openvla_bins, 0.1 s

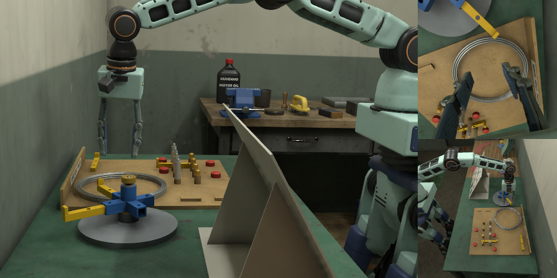R -206 17 1140, -9 93 36, -100 -7 -7, 57. Base. Camera 1249, 4 -98 -21

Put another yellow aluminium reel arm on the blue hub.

128 126 136 122 139 129 116 128 128 128
